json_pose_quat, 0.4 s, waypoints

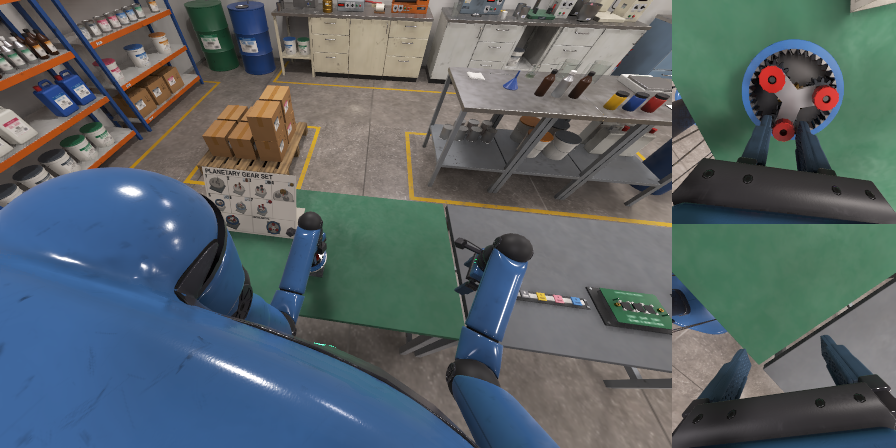R 561 -170 210, 6 6 -100, 100 -2 6, 94. L 407 328 109, 0 0 -100, 100 4 0, 34. Base. Camera 93 39 907, 50 31 -81, 53 -85 0
{"right": {"position": [0.561, -0.170, 0.210], "rotation": [0.000, 0.714, 0.699, 0.042], "gripper": 0.094}, "left": {"position": [0.407, 0.328, 0.109], "rotation": [0.002, 0.692, 0.722, 0.001], "gripper": 0.034}, "base": [0.000, 0.000, 0.000]}

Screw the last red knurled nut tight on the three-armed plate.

{"left": {"position": [0.407, 0.327, 0.109], "rotation": [0.002, 0.310, 0.951, 0.002]}}
